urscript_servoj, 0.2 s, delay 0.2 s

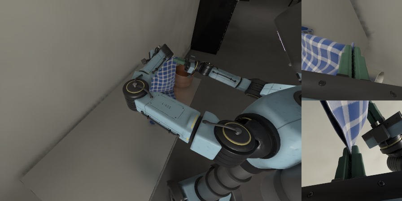R joints 54 7 -53 67 -30 19 -111, 612 113 302, 45 86 24, -86 49 -16, 3. L joints 87 41 -84 87 46 -75 -42, 651 279 265, 68 22 -70, 73 -14 66, 3. Torso joints 402. Camera -74 482 743, 65 -20 -73, -30 -96 -1
servoj([0.9363, 0.1272, -0.9242, 1.1723, -0.5305, 0.3352, -1.9320]) # right
rq_move(249) # right
servoj([1.5195, 0.7101, -1.4633, 1.5216, 0.8004, -1.3128, -0.7410]) # left
rq_move(247) # left
set_torso([0.402])

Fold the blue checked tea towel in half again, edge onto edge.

servoj([0.9958, 0.0527, -0.8797, 0.9911, -0.4930, 0.3676, -1.8885]) # right
rq_move(255) # right
servoj([1.5306, 0.5855, -1.4502, 1.2880, 0.8191, -1.2512, -0.8366]) # left
rq_move(255) # left
